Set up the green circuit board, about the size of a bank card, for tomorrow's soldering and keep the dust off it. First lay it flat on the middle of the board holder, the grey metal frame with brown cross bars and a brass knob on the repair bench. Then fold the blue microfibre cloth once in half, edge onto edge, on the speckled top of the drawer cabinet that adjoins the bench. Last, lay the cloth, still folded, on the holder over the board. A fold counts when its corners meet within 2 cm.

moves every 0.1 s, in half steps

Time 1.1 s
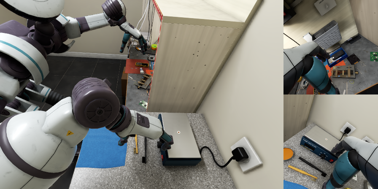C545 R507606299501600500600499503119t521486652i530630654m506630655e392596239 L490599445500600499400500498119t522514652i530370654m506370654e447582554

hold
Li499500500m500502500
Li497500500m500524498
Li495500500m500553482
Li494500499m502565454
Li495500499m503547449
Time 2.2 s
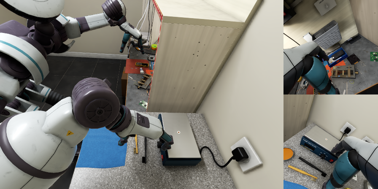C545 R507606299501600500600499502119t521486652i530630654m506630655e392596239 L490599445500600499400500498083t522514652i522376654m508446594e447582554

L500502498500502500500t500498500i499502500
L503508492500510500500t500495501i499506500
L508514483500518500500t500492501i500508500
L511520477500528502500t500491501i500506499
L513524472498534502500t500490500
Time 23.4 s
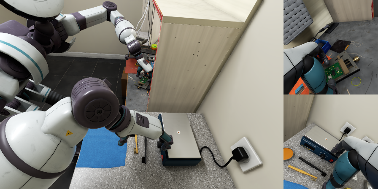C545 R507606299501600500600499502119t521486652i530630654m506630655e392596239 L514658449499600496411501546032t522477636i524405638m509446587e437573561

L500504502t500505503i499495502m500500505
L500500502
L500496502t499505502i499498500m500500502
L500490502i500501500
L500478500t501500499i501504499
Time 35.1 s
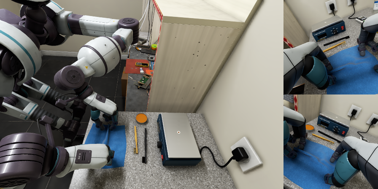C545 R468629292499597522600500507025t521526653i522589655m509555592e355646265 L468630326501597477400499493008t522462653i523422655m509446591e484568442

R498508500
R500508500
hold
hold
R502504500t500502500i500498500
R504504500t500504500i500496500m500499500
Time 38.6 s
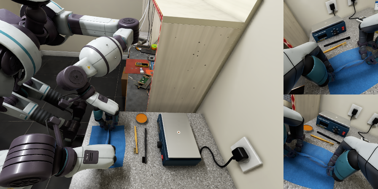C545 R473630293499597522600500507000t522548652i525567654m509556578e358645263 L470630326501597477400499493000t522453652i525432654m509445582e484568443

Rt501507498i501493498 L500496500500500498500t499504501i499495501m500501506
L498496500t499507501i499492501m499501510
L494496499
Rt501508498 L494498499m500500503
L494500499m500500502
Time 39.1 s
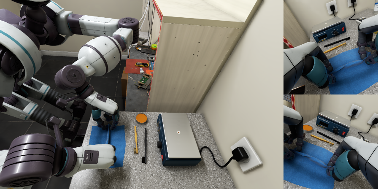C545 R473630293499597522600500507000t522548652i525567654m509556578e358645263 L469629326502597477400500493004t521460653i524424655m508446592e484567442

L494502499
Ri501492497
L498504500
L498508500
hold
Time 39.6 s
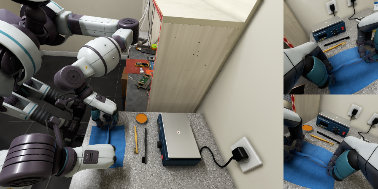C545 R473630293499597522600500507000t522548652i525568654m509556578e358645263 L468630326502597477400500493004t521459653i524424655m508446593e484568442

hold
hold
L502504500502500498500
L502504500502500496500t500499500i500502500
L504504500500500496500t500495500i500506500
L506504499
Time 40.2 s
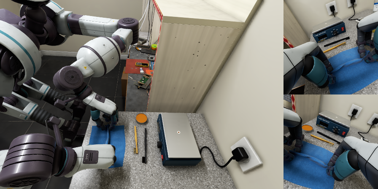C545 R473630293499597522600500507000t522548652i525568654m509556578e358645263 L468630326503597477400502493001t521458653i524427655m508446593e484568441

L510504501t500495500i501506500
L510504499t500495500i501506500e500492500
L508504499t500495500i501506500
L506504499t500494500i501507499
Lt500494499i501506498
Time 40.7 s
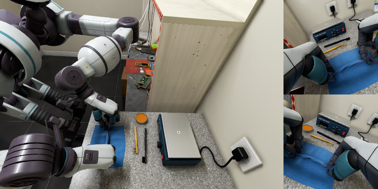C545 R473630293499597522600500507000t522548652i525568654m509556578e358645263 L469630326503597477400502493000t521454654i525434655m508446593e484567442

Lt500492499
Lt500494498
Lt500490497i501509497m500500497
Lt501486495i502514495m500501496
Lt501485495i502515495m500500496
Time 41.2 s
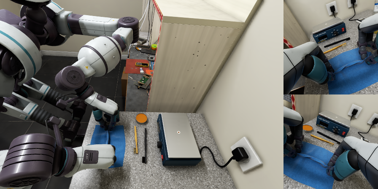C545 R473630293499597522600500507000t522548652i525568654m509556578e358645263 L469630326503597477400502493000t521453654i525434655m508446590e484567442

R500502500 Lm500500496
R500496500 L502498500m500500496
R500488500 L502490500m500500496
R500482500t501507498i501494498 L500482500t501487496i502512496m500500496
R500482500t500503499i500497499 L498478500t501491497i502508497m501500496
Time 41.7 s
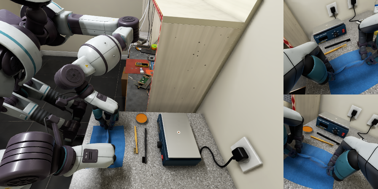C545 R473628293499597522600500507000t522548652i525568654m509556578e359644262 L470628326504597477400502493000t521453654i525435655m508446583e484566442

R500482500t500502500i500498500m500500501 L498480500t500492498i501507498m501500497
R500482500m500500502 L500482498m500499498
Lt501492498
Rt500504499i500497499m500500502 Lt501491497i501508497m500499500
R500500500 L500500500
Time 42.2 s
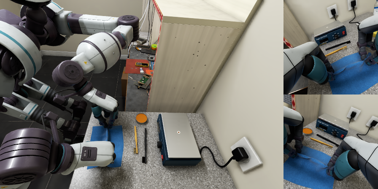C545 R473625293499597522600500507000t521547653i525568654m509555581e360642261 L469625325504597477400502493000t521453654i525434655m509445581e484564442

hold
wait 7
L500500500500500502500
L498500500500500504500t501496499i501505499m500500502
L498500500500500504500t501507500i499492501m500501506
L498500500t501517500i498480500m499500507
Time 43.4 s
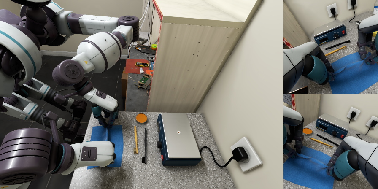C545 R473625293499597522600500507000t521547653i525568654m509555581e360642261 L469625325502597478400500493000t521454654i525433656m509445584e484565442

L498500500t500519499i497479499m499500508
Lt500513500i498481499m500500506
L498500500t500506500i499493499m500500503
L498500500m500500502
L496500498m500500501
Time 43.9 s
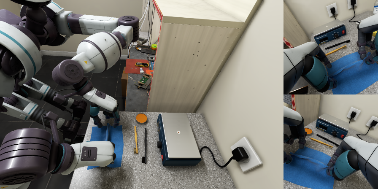C545 R473625293499597522600500507000t521547653i525568654m509555581e360642261 L469624326502597478400500493023t521472653i522412655m508446592e484565442

hold
L498500500
hold
L498500500
hold
hold
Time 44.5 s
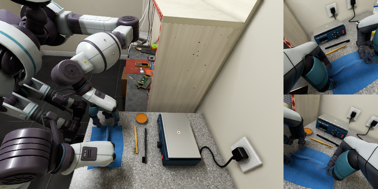C545 R473625293499597522600500507000t521547653i525568654m509555581e360642261 L468624325502597478400500493024t521473653i522412655m509446593e484565442

hold
L498508500t500498500i500502500
L498516500t501494499i501506499m500500498e500502498
L498522500t500498500i500502500m499500500
L500520500m500500501
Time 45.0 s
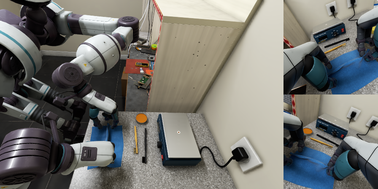C545 R473625293499597522600500507000t521547653i525568654m509555581e360642261 L468628325502597478400500493019t522469653i523415655m508446592e484566441

L498518500m500500501
L500514500
L500510500
L500506500t500498500i500502500
L502504500t500495499i500504499m500500499
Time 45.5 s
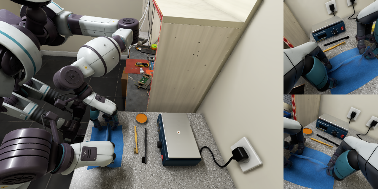C545 R473625293499597522600500507000t521547653i525568654m509555581e360642261 L467630325501597478400500493019t522470653i523415655m508446593e484568441

L506504499t500492498i501508498m500500496
L508504501t501488498i502511498
L508502501t500490498i501509498m500500496
L506502501i501506499m500500496
L506500499m500500496
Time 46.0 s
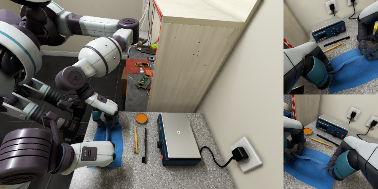C545 R473625293499597522600500507000t521547653i525568654m509555581e360642261 L469631326501597478400500493000t522457651i524427652m509446586e484568442

Lt500501501i500499501m500500496
Lt499503501i499497501m500500496
Lt500503501i499497501
Lt500503501m500499500
Li500498501m500500502
Lt500502501i500498501m500500504
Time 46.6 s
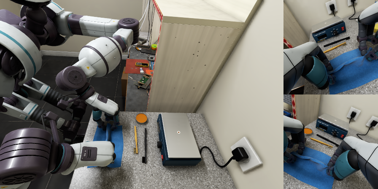C545 R473625293499597522600500507000t521547653i525568654m509555581e360642261 L469630325502597478400500493005t522460652i524424654m509445584e484568442

Lt499504501i499496501m500500503
L502502500t499516502i498485502m500500503
L506502501t500530502i498472501m500499504
L508502501t500532500i499470499m500499504
Lt500527499i499476498m500500505
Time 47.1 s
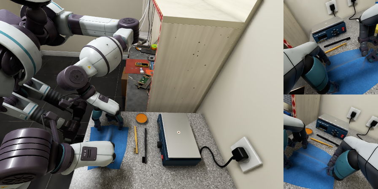C545 R473625293499597522600500507000t521547653i525568654m509555581e360642261 L471630326501597478400500493050t522489654i522393655m509445590e485568443

L502506500t499518498i499491499
L500504500500500500500t500512498
Lt499507498i500502500
L498502498t499500500i500501500
L496502498t500489502i501507501m500500499e500494498
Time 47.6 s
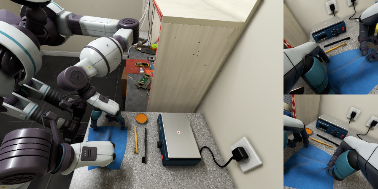C545 R473625293499597522600500507000t521547653i525568654m509555581e360642261 L470631326502597478400500493066t521503652i521387654m509445592e485568443

Lt501482502i501513501m500501496
L498502500t500495501i500501500m500500501
L498504500t500497500i500501499m500500501
Lt500493500i500506500m500500499
L498504498i500508500m500500496
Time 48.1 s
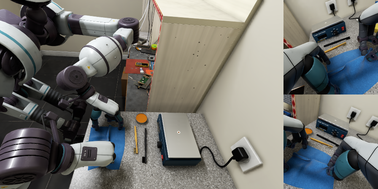C545 R473625293499597522600500507000t521547653i525568654m509555581e360642261 L470630326501597478400499493050t522491654i522396655m509446591e484567443

L498504498t500494500
Lt500496500m500500496
L498504500i500502500m500500496
hold
L498504500m500500501
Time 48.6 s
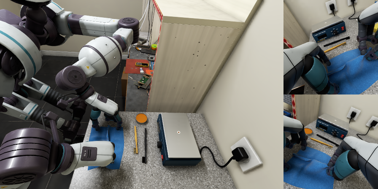C545 R473625293499597522600500507000t521547653i525568654m509555581e360642261 L469630326501597478400500493044t522487654i522400655m509446585e484567442

L498504498
L498506498m500500503
L498506498m500500503
hold
L498506498m500500502
L496506498
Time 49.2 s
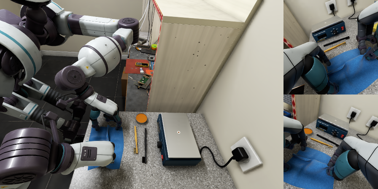C545 R473625293499597522600500507000t521547653i525568654m509555581e360642261 L468630325501597478400499493042t522485653i522400655m509446589e484568442

Lm500500501
Lm500500501
Lt500501500i500502500
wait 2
L500504500
L502504500500500502500m500500501
L504502500498500504500t499500500
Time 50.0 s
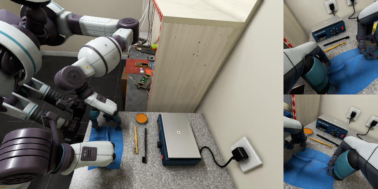C545 R473625293499597522600500507000t521547653i525568654m509555581e360642261 L468630325500597478400499493040t522484653i522402655m509446591e484568442

L506502499
L506502499i500501500
L508502499
L508502501t500499500
L508502501
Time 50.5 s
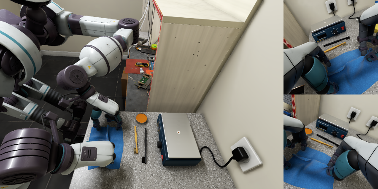C545 R473625293499597522600500507000t521547653i525568654m509555581e360642261 L470630325500597477400498493039t521484653i522404655m509446592e485568443

L508502501i499497500m500500501
L508502501t500504500i499492500
L508502499t500507500i499487500m500500501
Lt500510500i500484499
L502502500500500500500t500509500i500485499
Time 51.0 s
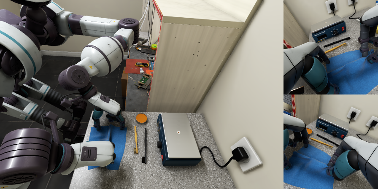C545 R473625293499597522600500507000t521547653i525568654m509555581e360642261 L471630325500597477400498493054t521492653i521388654m509446593e485568444

L498502500501500494500i501489499
L496500500501500490500e496484486
L492500499i500503501
L488502499i500507501
L486502500
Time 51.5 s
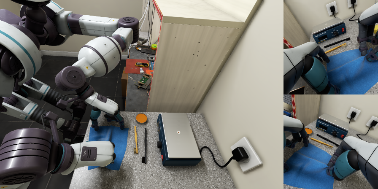C545 R473625293499597522600500507000t521547653i525568654m509555581e360642261 L469630326504597477400502493058t521494653i522386655m509446593e484567442

R502500500 L486502498500500498500t500502500i500504500
L486502498
L486502500
Lt500503499
hold
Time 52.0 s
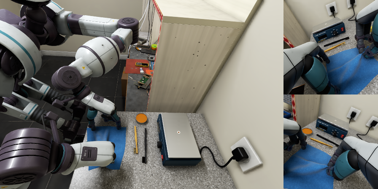C545 R473625293499597522600500507000t521547653i525568654m509555581e360642261 L467630325504597477400503493058t522496653i521388655m509446593e484567441

hold
L500502498
Lt500497500i500502500
L500496500500500504500t500493501i500506500
L500490500501500506500t500489501i500509500
L502488500t500488500i500510500
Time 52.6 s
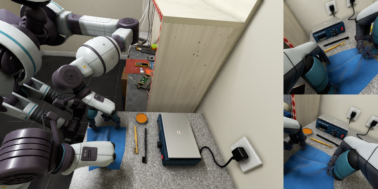C545 R473625293499597522600500507000t521547653i525568654m509555581e360642261 L467629325501597478400500493047t522488653i521396655m509446593e484567441

L500490500t500490500i500510500
L498494500t500491500i500510500
L498496500t500491500i501511500
L498498500t500491500i501511500
Lt500491500i501511500
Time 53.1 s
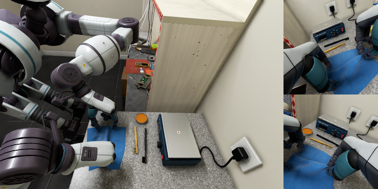C545 R473625293499597522600500507000t521547653i525568654m509555581e360642261 L466628325502597478400500493024t521474653i522413655m509446593e484567441

L498500498t500491500i500505500
L498500498t500497500i500504500
Lt500496500
L498500500t500499500i500502500
Lt500494499i501506499m500500498
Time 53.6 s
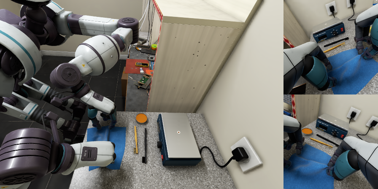C545 R473625293499597522600500507000t521547653i525568654m509555581e360642261 L466628325502597478400500493015t522467653i523418655m509446593e484567441

L498500500t500499500i500501500m500500501
L498500500t500499500i500499500m500500501e500494500
L498502498e500494498
L498502498
L498504500
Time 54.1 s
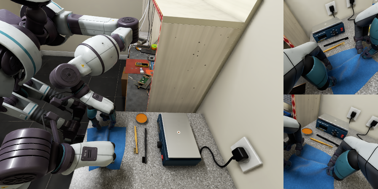C545 R473625293499597522600500507000t521547653i525568654m509555581e360642261 L465628325502597478400500493013t521465653i523419655m509446593e484566440

L498504500
L498504500
L498504500
L500506500
L500508500
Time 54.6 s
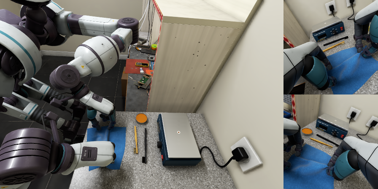C545 R473625293499597522600500507000t521547653i525568654m509555581e360642261 L465629325502597478400500493013t521465653i523419655m509446593e484567440

L500510500
L500508500
Lt500498500i500501500
L504504500t500497500i500502500
L506504499t501493499i501506499m500500497
